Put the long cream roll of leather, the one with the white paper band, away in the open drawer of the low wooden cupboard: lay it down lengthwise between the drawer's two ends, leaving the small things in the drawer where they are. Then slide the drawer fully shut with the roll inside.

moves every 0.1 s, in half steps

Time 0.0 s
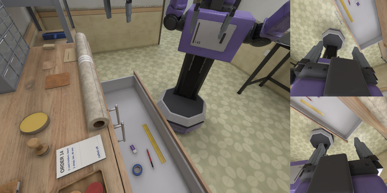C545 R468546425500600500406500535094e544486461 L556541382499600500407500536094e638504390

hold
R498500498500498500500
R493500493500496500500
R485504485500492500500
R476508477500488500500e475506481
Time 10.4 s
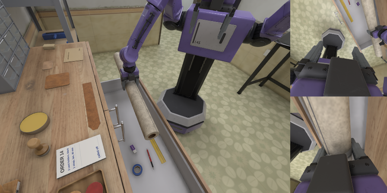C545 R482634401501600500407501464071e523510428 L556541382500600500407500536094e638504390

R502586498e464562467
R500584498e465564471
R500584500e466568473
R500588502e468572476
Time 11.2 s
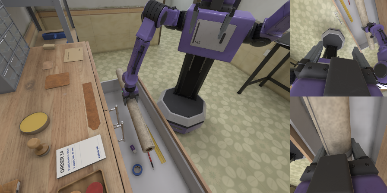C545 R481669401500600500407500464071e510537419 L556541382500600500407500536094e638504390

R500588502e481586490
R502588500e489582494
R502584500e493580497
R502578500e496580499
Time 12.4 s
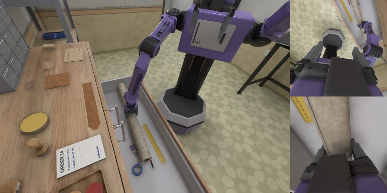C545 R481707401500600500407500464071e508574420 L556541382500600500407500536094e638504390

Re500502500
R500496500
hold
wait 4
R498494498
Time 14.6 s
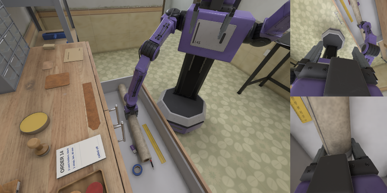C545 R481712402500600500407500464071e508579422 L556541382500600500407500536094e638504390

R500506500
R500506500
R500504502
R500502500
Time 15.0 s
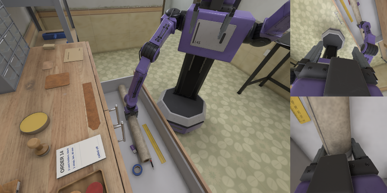C545 R481715402500600500407500464071e509582422 L556541382500600500407500536094e638504390

R500500500
R502500500
R502500500
R500498498
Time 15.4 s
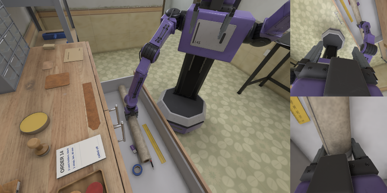C545 R482716402500600500407500464071e509584423 L556541382500600500407500536094e638504390

R498498500
R498498500
R500498500
R500498500
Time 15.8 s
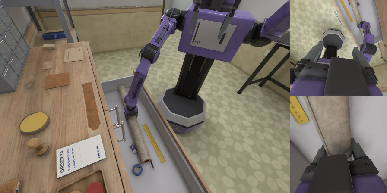C545 R481717402500600500407500464071e509585423 L556541382500600500407500536094e638504390

R500498498
R500498500
R500498498
R500498500
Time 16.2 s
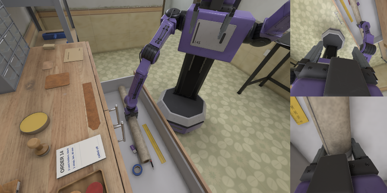C545 R481718402500600500407500464071e509586424 L556541382500600500407500536094e638504390

R500500500
hold
R500500500
R500502500
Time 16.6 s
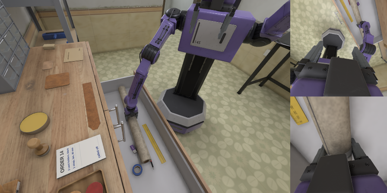C545 R481718402501600500407500464071e509586424 L556541382499600500407500536094e638504390

R500494500
hold
hold
hold
hold
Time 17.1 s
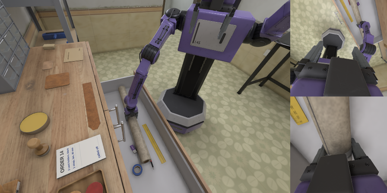C545 R481718402500600500407500464071e509586424 L556541382500600500407500536094e638504390

hold
R500496500
hold
R498498500
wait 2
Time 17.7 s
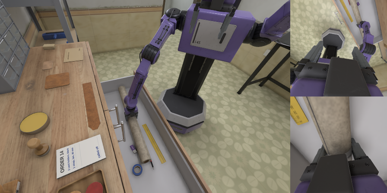C545 R481718402501600500407501464071e509586424 L556541382500600500407500536094e638504390

hold
hold
R500494500500500500500
hold
hold
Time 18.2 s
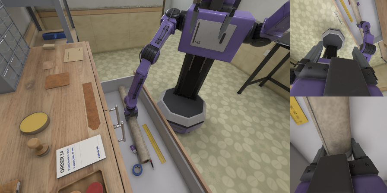C545 R481718402501600500407501464071e509586424 L556541382500600500407500536094e638504390

hold
R500492500
hold
R500494500
hold
R500494500500500500507
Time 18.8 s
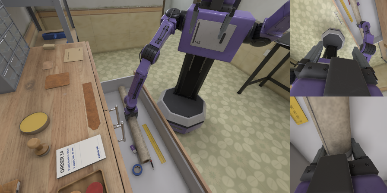C545 R481718402501600500407501464071e509586424 L556541382500600500407500536094e638504390

hold
R500498500500500500514
R500500500500500500507
hold
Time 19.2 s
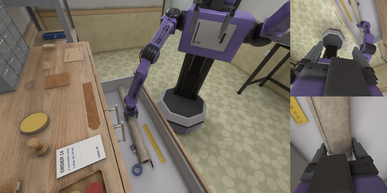C545 R481717402501600500407501464078e509586424 L556541382499600500407500536094e638504390

hold
R502500500500500500509
hold
hold
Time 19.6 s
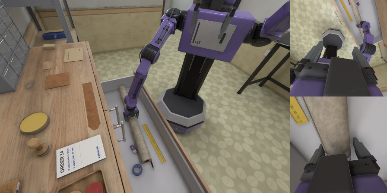C545 R481717402501600500407501464087e509586424 L556541382499600500407500536094e638504390

R500500500
R500500500500500500507
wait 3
R500498500
R500496500
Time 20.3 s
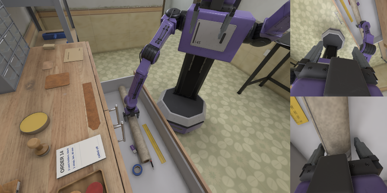C545 R481718402501600500407501464094e509586424 L556541382499600500407500536094e638504390

R502486500
R502474500
R500460498
R500448500
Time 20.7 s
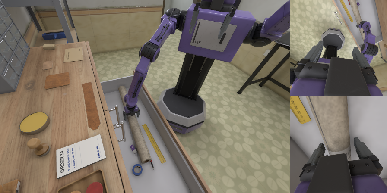C545 R482713402501600500407501464094e508581422 L556541382500600500407500536094e638504390

R500436500
R500426500500500500500
R502416498498500502500
R506410499
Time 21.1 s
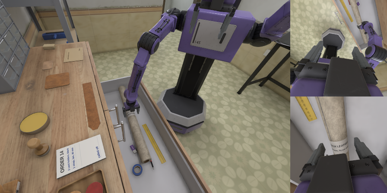C545 R482700402500600499407500464094e506566419 L556541382500600500407500536094e638504390

R511410496495500505500
R513412494495500507497
R518416489492498511500
R523416486490498512492
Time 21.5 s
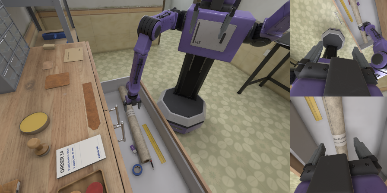C545 R484684401495600495407494464091e505548419 L556541382500600500407500536094e638504390

R532420484487498516500
R540424481484500517487
R551432479484500517500
R557438476484498517486e527442507
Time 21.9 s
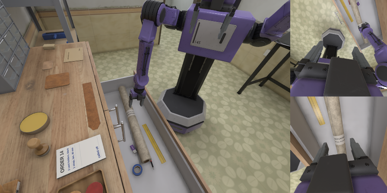C545 R491669397485598486408481465070e509533421 L556541382500600500407500536094e638504390

R566448474484498519500e535456500
R570456473482498519485e544468494
R575466470483498517500e560478485
R578470466483498517485e571486481
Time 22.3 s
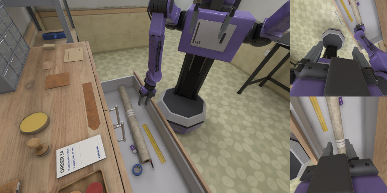C545 R504661392474593475412466467041e517526420 L556541382500600500407500536094e638504390

R580476464484500517500e577494478
R582480467484500519488e584502477
R582486467482498519500e569510481
R583490469483498517494e550522483
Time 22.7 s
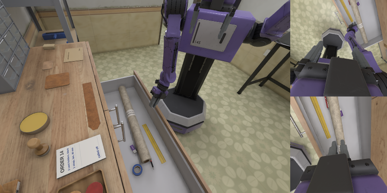C545 R518656386463586465417453470014e532526416 L556541382500600500407500536094e638504390

R579492468483498517500e529528485
R578494466483498517500e530536483
R580494466484498519500e528540483
R582494465482498519500e534548482
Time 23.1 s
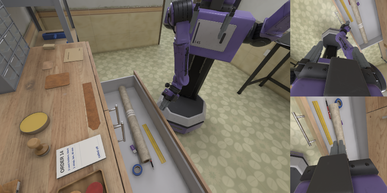C545 R533655379454577456424441475006e537532413 L556541382500600500407500536094e638504390

R578496466482498519500e532552484
R572500465483498517503e538558485
R563500469484498517503e535552488
R555500476485500515503e532546492
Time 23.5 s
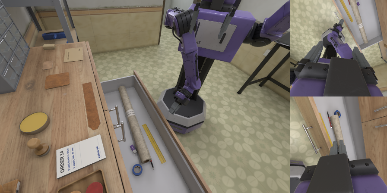C545 R547655373446566448431430481008e544541410 L556541382500600500407500536094e638504390

R546500482488498512503e525540495
R538502485490498510496e521540496
R525500488493498507500e509526498
R515500495495500505500e502518498
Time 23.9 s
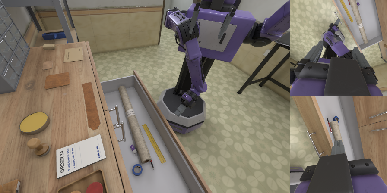C545 R554655370442559444437424486001e547548409 L556541382499600500407500536094e638504390

R507500497
hold
hold
hold
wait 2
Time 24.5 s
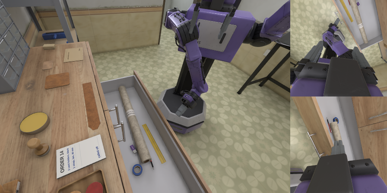C545 R555655369441558443438423487001e548550409 L556541382499600500407500536094e638504390

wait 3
R498504502 L500504500
R498514502e498514500 L500512500e500514500
R500528500e500530500 L500528500e500528500
R500544500e500544500 L500544500e500542500
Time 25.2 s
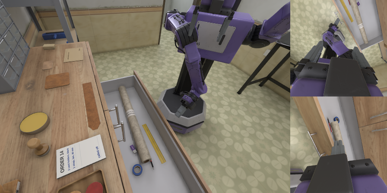C545 R555658369441557443438423487001e547552409 L556544382499600500407500536094e638506390

R500556500e502554500 L500556500e503550496
R500558500e502556500 L500558500e501552496
R500552500e502552500 L500552500e500550498
R500548500e500548500 L500546500e500548500
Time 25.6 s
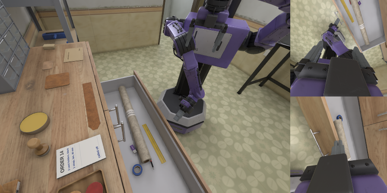C545 R555669369441557443438423487001e548562409 L556555382500600500407500535094e638515389

R500550500e500550500 L500548500e500548500
R500548500e500550500 L500548500e500548500
R500546500e500548500 L500548500e500548500
R500546500e500546500 L500546500e500548500
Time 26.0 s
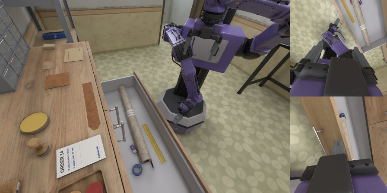C545 R555678369441557443438423487001e548571409 L556564382499600500407500536094e638524389

R500548500e500548500 L500546502e500548500
R500546500e500548500 L500546500e500548500
R502542500e498544500 L500544500e500546502
R502532500e496534501 L500532500e497542506
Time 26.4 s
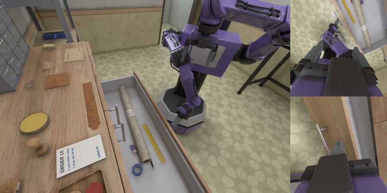C545 R555686369441558443438423487001e548580409 L556572382499600500407500536094e638533389

L500516502e497524506
hold
hold
L500502500
